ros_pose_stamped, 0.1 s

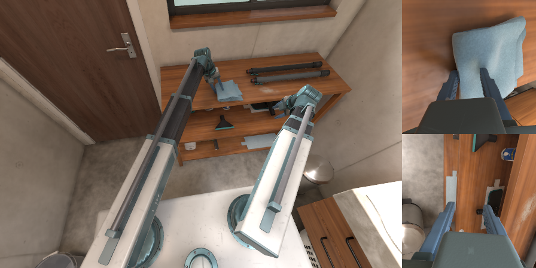R 518 -483 894, 42 0 -91, 91 0 42, 44. L 730 -222 892, -1 -40 -92, 0 -92 40, 34. Camera 30 -12 1558, 53 -8 -85, -15 -99 0
right_pose: {position: {x: 0.5183, y: -0.4834, z: 0.8938}, orientation: {x: 0.691, y: 0.690, z: 0.152, w: 0.154}}
right_gripper: {position: 0.0441}
left_pose: {position: {x: 0.7299, y: -0.2217, z: 0.8917}, orientation: {x: 0.979, y: 0.001, z: -0.004, w: 0.206}}
left_gripper: {position: 0.0335}

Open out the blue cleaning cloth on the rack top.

right_pose: {position: {x: 0.5182, y: -0.4834, z: 0.8938}, orientation: {x: 0.691, y: 0.690, z: 0.153, w: 0.155}}
left_pose: {position: {x: 0.7293, y: -0.2207, z: 0.8975}, orientation: {x: 0.971, y: 0.003, z: 0.027, w: 0.236}}
